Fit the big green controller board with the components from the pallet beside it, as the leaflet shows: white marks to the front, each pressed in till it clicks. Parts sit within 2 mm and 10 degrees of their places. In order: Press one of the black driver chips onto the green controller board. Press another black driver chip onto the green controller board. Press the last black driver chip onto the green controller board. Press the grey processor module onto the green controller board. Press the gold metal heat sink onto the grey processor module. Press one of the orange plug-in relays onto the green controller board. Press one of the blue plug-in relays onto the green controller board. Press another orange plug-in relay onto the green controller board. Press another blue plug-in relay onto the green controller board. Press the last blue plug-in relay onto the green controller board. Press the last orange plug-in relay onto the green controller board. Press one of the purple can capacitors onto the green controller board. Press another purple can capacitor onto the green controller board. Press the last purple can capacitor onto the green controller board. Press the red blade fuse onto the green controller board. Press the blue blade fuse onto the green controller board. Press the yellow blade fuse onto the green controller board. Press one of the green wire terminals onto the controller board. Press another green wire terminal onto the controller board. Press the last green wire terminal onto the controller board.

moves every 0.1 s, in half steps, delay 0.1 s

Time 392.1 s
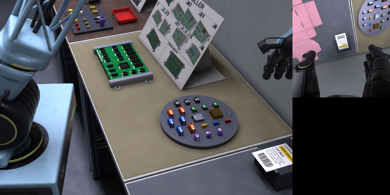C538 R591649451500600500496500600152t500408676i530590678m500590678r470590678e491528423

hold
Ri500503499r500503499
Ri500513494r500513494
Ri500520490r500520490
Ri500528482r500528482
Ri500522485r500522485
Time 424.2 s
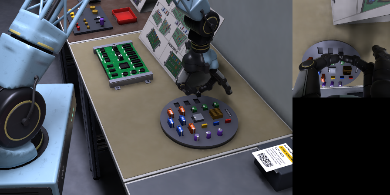C538 R548712534504600501596496529007t500483658i530598675m500514660r470603673e485552492

R494490495i500497501
R482472484t500504498m500494497
R457462477r500498501
R429462469r500497501
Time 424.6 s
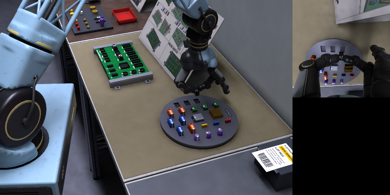C538 R545708532504600501596496529007t500483658i530595676m500514660r470599675e483549491

R407470479
R396478499499498502500
R396486524
R402494548499498502500
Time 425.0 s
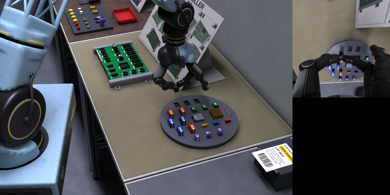C538 R522702531504600501595496530007t500483658i530594676m500514660r470596676e468538487

R412498567502498501500
R420498579502498501500i500501500
R429500587500498500500
R435502592500496500500
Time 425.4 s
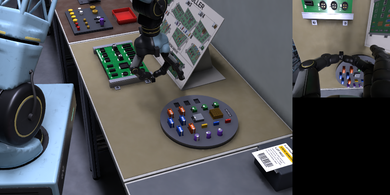C538 R505701547504600502595496531007t500483658i530595676m500514660r470596676e457539494

R440502596e458524546
R447502597502498501500i500501499m500495497e458528546
R448504598e464532546
R450508596503498500500
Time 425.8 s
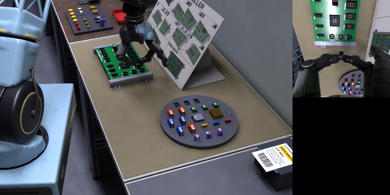C538 R494702566504600502595496532007t500483658i530596676m500514660r470596676e450543501

R451510598
R453510599
R453514599
R454518597
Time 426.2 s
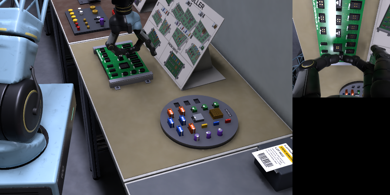C538 R483704588504600502594496533007t500483658i530596675m500514660r470596676e443552511

R459522586
R465524572
R476524550i500499501m500494497
R485524530
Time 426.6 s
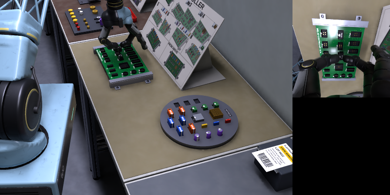C538 R475709605504600502594496533007t500484658i530596675m500514660r470596676e438563521

R493520515
R498514506
R499506502
hold
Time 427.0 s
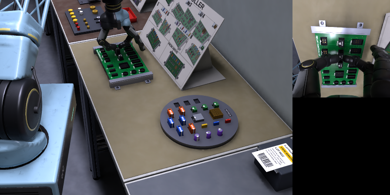C538 R473713609504600503594496533007t500483658i530596676m500514660r470596676e438568525

hold
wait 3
R501498496
hold
hold
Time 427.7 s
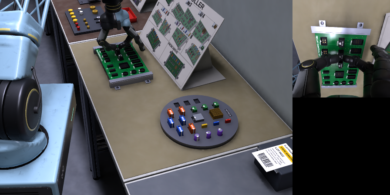C538 R473713608504600503594495533007t500483658i530596676m500514660r470596676e438568525

R500500500
hold
R500500500500500503500
R500502500500500506500
R501504498502500507500
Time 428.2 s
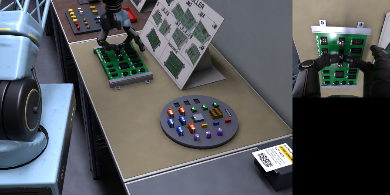C538 R473713608503600503594497533007t500483658i530596676m500514660r470596676e439568525

R500506497
R500506497
R502506501
R500508503
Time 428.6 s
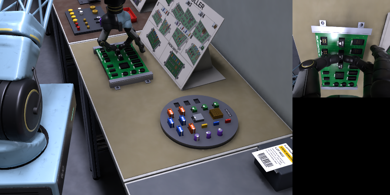C538 R473714608500600504594499533007t500484658i530596676m500514660r470596676e441568524

R500510500t500505497r500499500
R500508497i500499500
R501510498
R501512498m500493497
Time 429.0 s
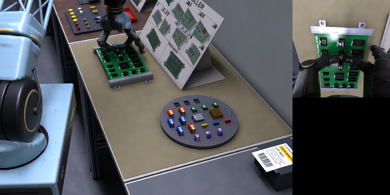C538 R473715608500600504594499533007t500483658i530595676m500514660r470595676e441569525

hold
Rt500506497m500492496
Rm500491496
Rt500507497
R501506498t500503498m500495498
R501504498t500500501m500499500
R501502498t500499500m500501500
R501500498t500499500
R501496498t500498500m500502500
R500492497m500502500
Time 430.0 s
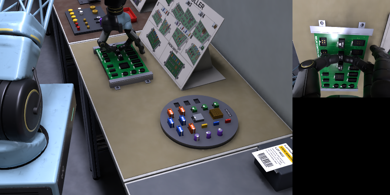C538 R474716608500600504594499533008t500482658i530594676m500514660r470595676e442569525

R498484499t500495500i500509496m500506500r500508496
R500478500t500492500i500519490m500509500r500519490
R504472485500498500500t500493500i500520489r500520489
R511470459i500516489r500519488
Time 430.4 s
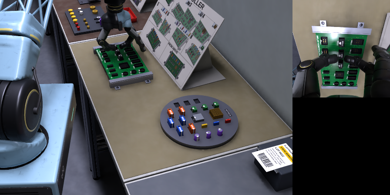C538 R474712608500600504594499533020t500477658i530607670m500521660r470607670e441566523

R523474433500490500500i500512491r500512490
R537484413500480500500i500509492r500508493
R547492404497470500500i500507494r500505495
R550494404497462500500e546460455
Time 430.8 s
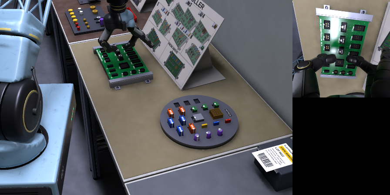C538 R478708595500600504591498541026t500474657i530622660m500524660r470621660e445557516

R553496406497456500500i500505496
R555498405497454500500r500501499
R559498406497450500500i500503497
R561500407497448500500r500501500
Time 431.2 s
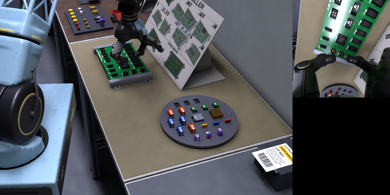C538 R489707575499600503574498567027t500473658i530624658m500524660r470624657e456549505

R564500410497446500500
R565500411498444499500
R567498412498444499500
R565500411497446500500
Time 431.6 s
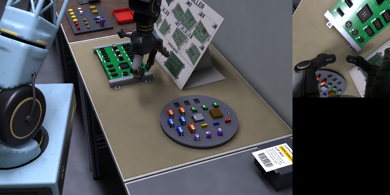C538 R503707555499600502540499592027t500473658i530625657m500524660r470625656e471544493

R567502412498448499500
R570502415498450499500
R571502416498454499500
R573504417498460499500
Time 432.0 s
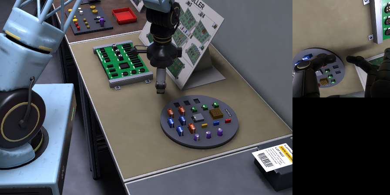C538 R517707536500600501501499600027t500473658i530625657m500524660r470625657e483542480

R573508420498466499500
R573510423500472500500
R570514433500482500500
R560518448e535514477
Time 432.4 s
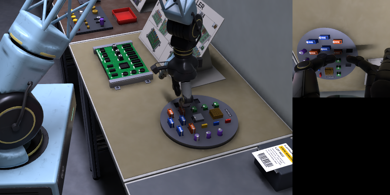C538 R533709518500600500473500596027t500473658i530625657m500524660r470625657e495542467

R545520465
R528518479
R515516489
R505512497
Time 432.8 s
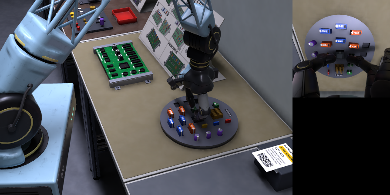C538 R543713510500600501471499596027t500473658i530625657m500524660r470625657e503546463

R501508498
hold
R500500500
hold
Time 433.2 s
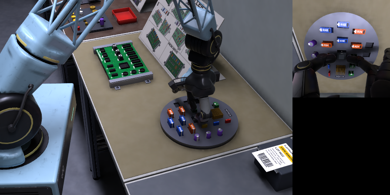C538 R544715509500600500471500596027t500473658i530625657m500524660r470625657e503547464

hold
hold
R498510499
R497518500
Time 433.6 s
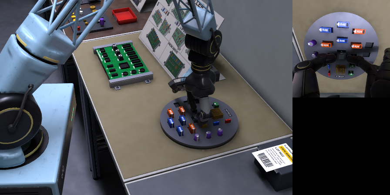C538 R544715510500600500471500596027t500473658i530625657m500524660r470625657e503547464

R499520502
R500516503
R500512500
R500508500
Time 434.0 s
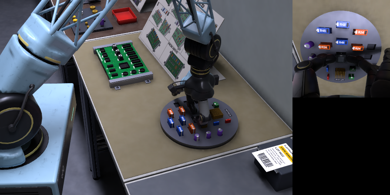C538 R544719510500600500471500596027t500473658i530625657m500524660r470625657e505549466

R498506499
Rt500500501
hold
hold
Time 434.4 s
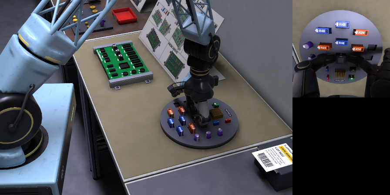C538 R543719510501600500471500596026t500474657i530625657m500524660r470625657e505550467

Rt500503501m500497500
Rt500501500m500498499
Rt500504499i500496504m500492497r500497502
Rt500508497i500493506m500486494r500494505
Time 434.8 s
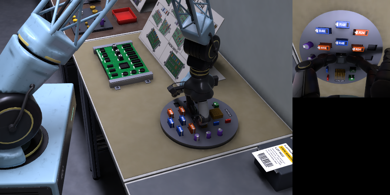C538 R543719510501600500471501596023t500476657i530625657m500522660r470625657e505550467

Rt500510496i500493506m500485493r500492506
Ri500492506r500492506
R501500498i500492506r500492506
R501494498t500509496i500492506m500486493r500492505
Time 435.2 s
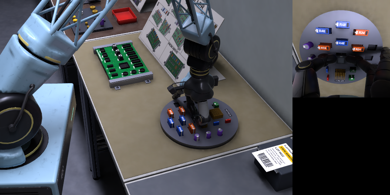C538 R543719510501600500471500596022t500476657i530617663m500522659r470617663e505550467

R500484500t500508496i500492505m500487494r500492505
R500472500t500505497i500492505m500491496r500492505
R500466500t500503498i500492505m500495498r500492505
R500472500t500503499i500492504r500492505
